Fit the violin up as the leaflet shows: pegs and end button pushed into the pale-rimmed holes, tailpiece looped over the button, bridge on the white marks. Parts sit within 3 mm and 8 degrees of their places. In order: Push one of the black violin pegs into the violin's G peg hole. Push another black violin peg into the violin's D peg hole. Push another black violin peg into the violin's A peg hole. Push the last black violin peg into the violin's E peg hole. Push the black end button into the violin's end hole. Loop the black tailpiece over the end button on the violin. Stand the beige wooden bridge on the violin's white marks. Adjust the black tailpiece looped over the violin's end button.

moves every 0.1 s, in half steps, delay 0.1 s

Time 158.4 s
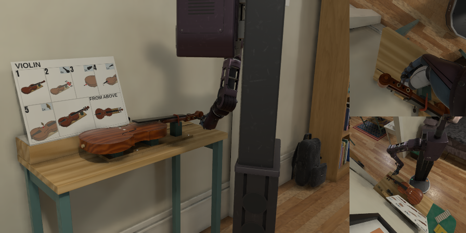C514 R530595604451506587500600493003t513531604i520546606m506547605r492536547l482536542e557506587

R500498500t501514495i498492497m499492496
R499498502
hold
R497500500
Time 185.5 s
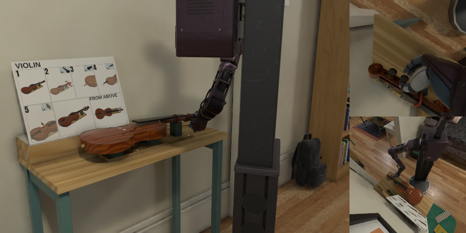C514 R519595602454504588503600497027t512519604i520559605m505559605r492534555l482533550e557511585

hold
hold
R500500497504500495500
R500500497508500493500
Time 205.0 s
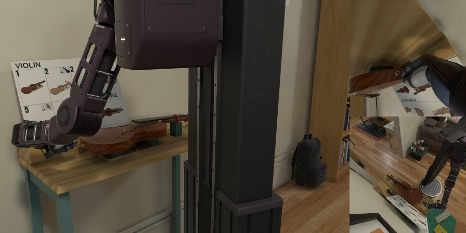C514 R411593520572500570451571551000t514535604i521545605m505544605r492535547l482535543e441551443

R508520506
R506512502
R504506501
hold
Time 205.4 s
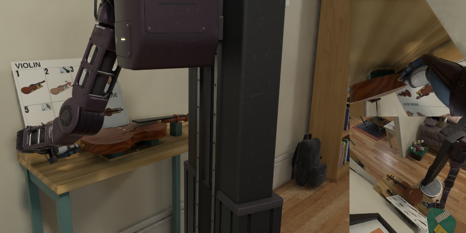C514 R412597521572500570451571550000t514535604i521545605m505544605r492535547l482535543e441551446

hold
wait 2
R501498498503496500500
R506498499504494498500
R508498499505494496500
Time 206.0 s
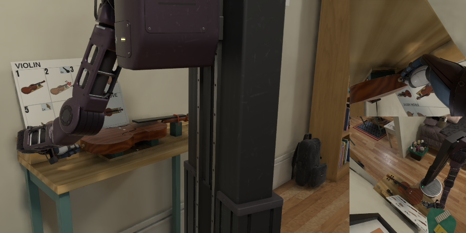C514 R412597521571500570450571550000t514535604i521545605m505544605r492535547l482535543e442551446

R510498500504496495500
R509498502
R508498503
R506498505
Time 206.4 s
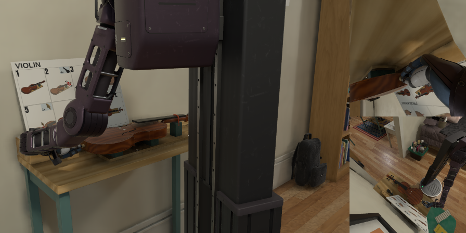C514 R414597522569497572450571550000t514535604i521545605m505544605r492535547l482535543e444552446

hold
R505498504
hold
hold
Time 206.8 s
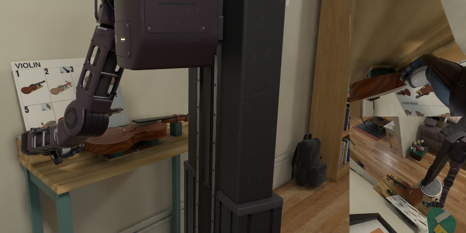C514 R414597522569497572450571550000t514535604i521544605m505544605r492535547l482535543e444552446

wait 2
Rt500507497i498496498m500497498l500500501
Rt500499499i499502499m500503500r500499503l501499503
Rt499491501i499510500m500510501r500498507l501498506
Rt499488501i499512500m500512501l500499504
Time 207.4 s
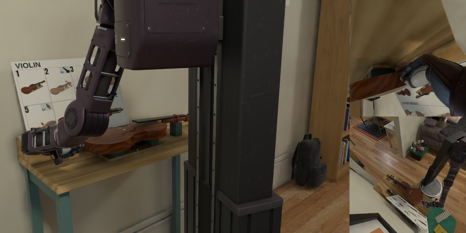C514 R414597522569497572450571550000t514534604i521545605m505545604r492535548l482535544e444552446

Rt499488501i499510500m500512501
Rt500494500i499505500m500506500r500500503l500500501
Ri500501500m500501500l501499502
hold
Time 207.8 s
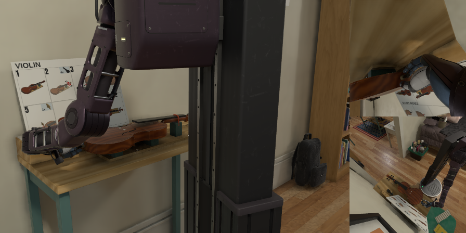C514 R415597523569497572450571550022t513522604i520557605m505557605r492533554l482533548e444552446

R498500496
R496500492l500500501
R490498487499498502500
R485498484495496506500
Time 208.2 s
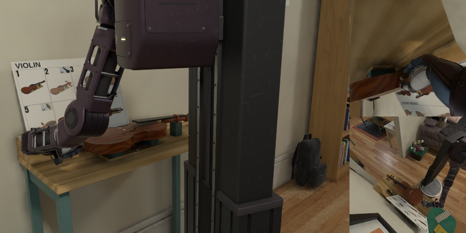C514 R414597522569497572450571550022t513522604i520557605m505557605r492533556l482532550e444552446

R480498483489492512500
R480498483483488520500
R484498485480486520500e520504477
R488496489484488518500e522506487
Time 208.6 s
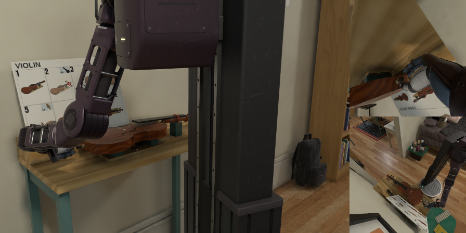C514 R410597519563511577440570539022t513522604i520557605m505557605r492533556l482533550e446553441

R492498494489492512500e517504498
hold
hold
R500498497
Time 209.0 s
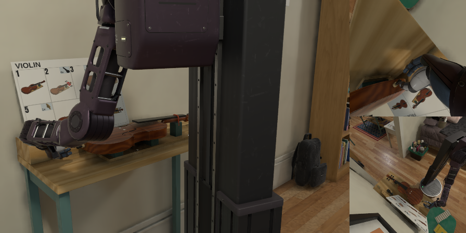C514 R408597518560518578435568534022t513522604i520557605m505557605r492533556l482533550e448553440

hold
hold
hold
Rt503501500i500504501m500501500
Rt523512498i501520500m500511503r500500504l500500501
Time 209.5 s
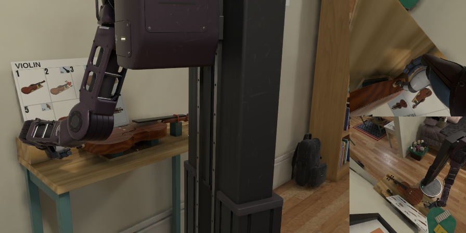C514 R408597518560518578435568534022t513522604i520557605m505557605r492533556l482533550e448553440

Rt539528488i502540494m500534503r498506526l500500511
Rt539543474i502552481m499557491r494540545l494518533
Rt519550464i501540480m498554483r492581526l485553531
Rt497542466i500522485m498538479r494581501l484566512
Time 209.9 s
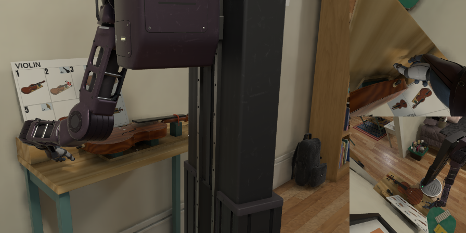C514 R408597518560518578435568534035t559562582i522609592m505610601r485569602l478549583e448553440

Rt488525481i500508493r500551482
Rt493508494i499500501m500506494l496520490
Rt497495504i494481514m500483511r500498501l499503497
Rt495483510i491454522m500443516r502460517l501486507
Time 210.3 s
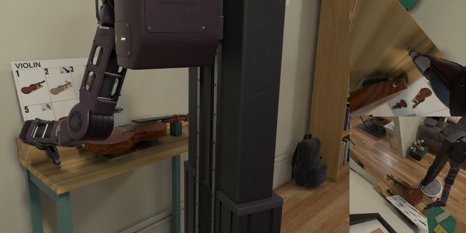C514 R408597518560518578435568534023t549586563i522616587m503626588r485619584l466598577e448553440

Rt486471510i494434517m501417490r506424501l509451506
Rt477463503i499440504m502431466r507424469l514438482
Rt475467496i501465498m502465462r504454458l512452469
Rt483478496i500486497l508482470
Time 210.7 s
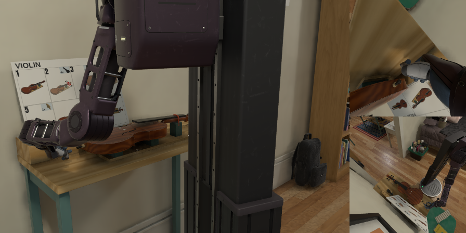C514 R408597518560518578435568534000t532554573i515547606m505540577r491538576l476540575e448553440

Rt491490498l503498487
Rt496498497i500499500m500500496r500500495l501499495
R504498501t498499498i500498499l500500496
R508498503e510504507
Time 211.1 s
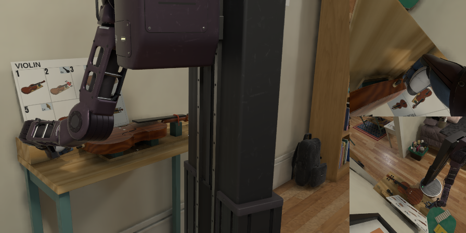C514 R408597518560518578435568534000t519538569i514542605m505537564r491533558l481532553e448553440

R510498507t499499499e516506512
R511498508500498500500t500500499i500501501e518508516
R513498510i500501501e518506516
R512498507e518504516
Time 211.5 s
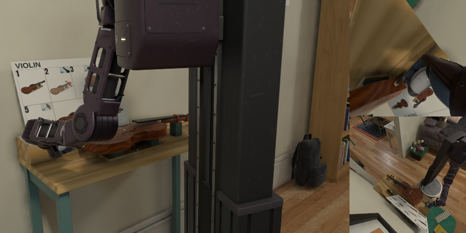C514 R410597520559518578435568533000t518537568i515539604m505537563r491534556l481533550e450554442

R512498507e515504516
R510498507i500501500e515504516
R513500510e514504515
R514500511i499502501
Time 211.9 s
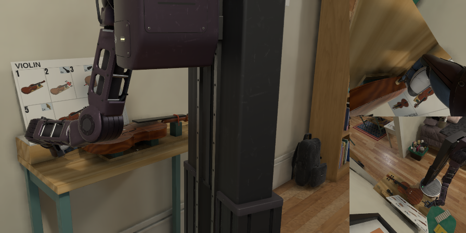C514 R411597521559518579435568533000t518537568i515538604m505537563r491534556l481533550e454555445

R516500509i499501500
R516498509i499502501
hold
hold
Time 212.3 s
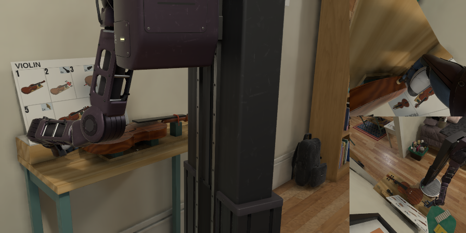C514 R412597521559518579435568533000t518537568i514541605m505537563r491534556l481533550e455555445

hold
hold
R510498507i500499500e482496481
Re461488458
Re446480445
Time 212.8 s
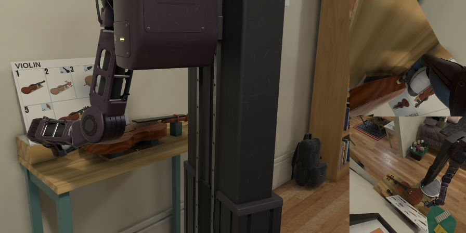C514 R412597521559519579435568533000t518537568i514541605m505537563r491534556l481533550e454555444

Re441476448
Re438472453
Re434468461
Re434464468
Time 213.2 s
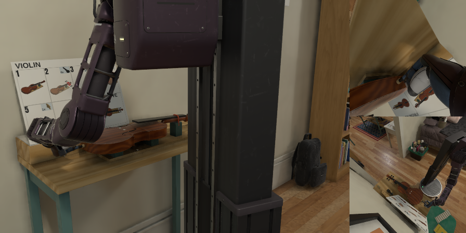C514 R412597521559519579435568533000t518537568i514540605m505537563r491534556l481533550e443551434

R512498507e435460476
Re435458484
Re436456492
R509498502e451464496
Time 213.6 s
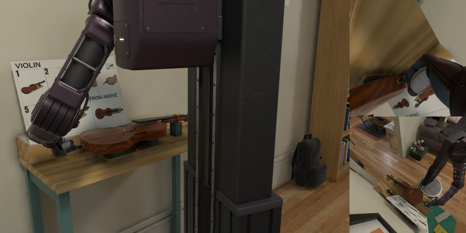C514 R412597521559519579434568533000t518537568i514540605m505537563r491534556l481533550e431543429

R501496496500502500500e470476497
R487490480496504505500e467470488
R471480458490506510500
R454462428476510522500
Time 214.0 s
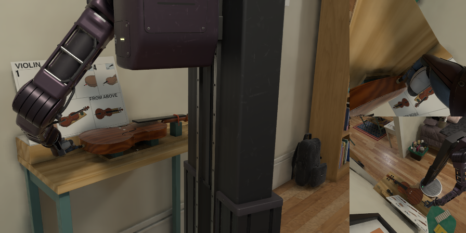C514 R412597521560519578435568533000t518537568i514540605m505537563r491534556l481533550e424538427

R445446404465514534500
R443436390455520544500e420354447
R444436385450522550500e447368450
R445442384446522552500e462376461
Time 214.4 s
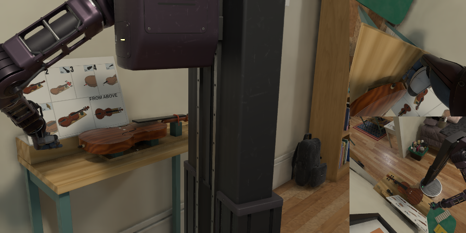C514 R402589504559545567425560526000t518537568i514540604m505537563r491534556l481533550e410517418

R442450381445522554500e464372478
R443458382445524554500e466372499
R443464382445524554500e472376511
R445466381444524555500e476388522
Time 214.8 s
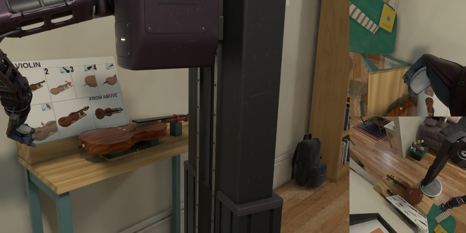C514 R391581482545582536411540521000t518537568i514540604m505537563r491534556l481533550e403494412

R446468379444524555500e483406530
R448468383445524554500e490430523
R449470389449522552500e504470495
R459476409458518543500e513504472
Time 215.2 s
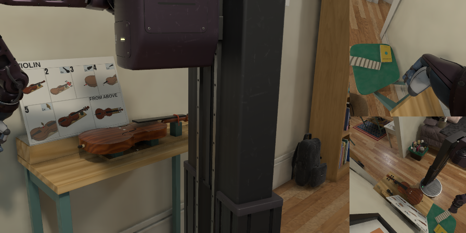C514 R379575458515599499404515525000t518537568i514540604m505537563r491534556l481533550e400476416

R472484431469512532500e515516466
R486490459481506518500e510516480
Re504508491
hold
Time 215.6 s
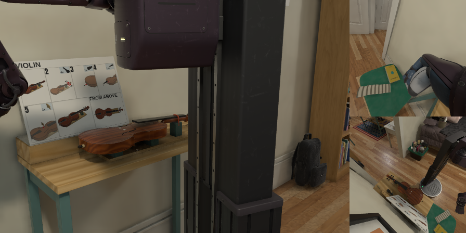C514 R372572443493597477405500532000t518537568i514540604m505537563r491534556l481533550e403476410

hold
hold
Ri500501500
Rt499500509i499510503m500500505
Rt498490528i499526504m499504521
